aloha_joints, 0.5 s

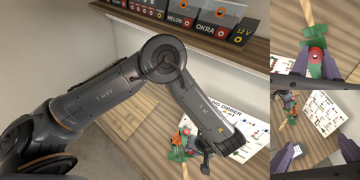R joints 144 65 -131 81 -64 54 -150, 542 -398 553, 30 66 -69, 94 -10 32, 94. L joints 114 -2 -133 91 -45 24 -148, 484 4 229, 0 0 -100, -48 87 0, 29. Torso joints 676. Base. Camera 200 63 842, 32 52 -79, 85 -53 0
[1.998, -0.032, -2.328, 1.596, -0.792, 0.412, -2.582, 0.31, 2.516, 1.128, -2.286, 1.413, -1.123, 0.945, -2.626, 1.00, 0.676, 0.000, 0.000, 0.000]

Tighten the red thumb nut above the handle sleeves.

[2.004, -0.032, -2.332, 1.604, -0.784, 0.408, -2.611, 0.45, 2.516, 1.128, -2.286, 1.413, -1.124, 0.945, -2.626, 1.00, 0.676, 0.000, 0.000, 0.000]
